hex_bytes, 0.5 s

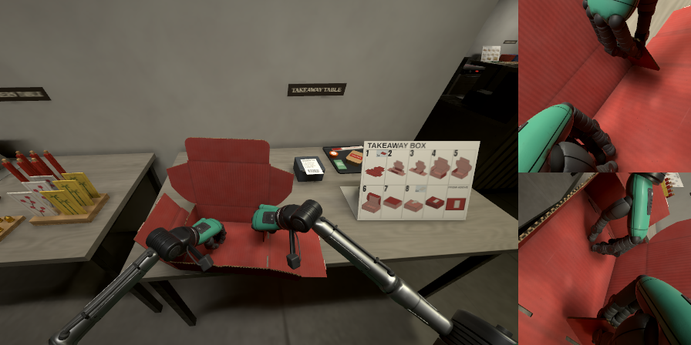R 24 529 356, 9 90 42, -98 1 19, 0, tips 16 41 124, 21 53 125, 4 52 125, -13 51 122, -28 50 109. L -133 568 327, 7 99 12, -50 14 -85, 5, tips 15 -37 124, 21 -57 125, 4 -57 125, -13 -58 122, -27 -59 109. Base. Head -5 35. Camera 1367, 0 63 78, 100 -1 0

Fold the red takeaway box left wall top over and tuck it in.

85C7EC8327ED6E6818FFF7EB7F98048008008008008008008027F47F6800800800800800800800800800E11800800800800800800800800800800800800800800800800800800800800
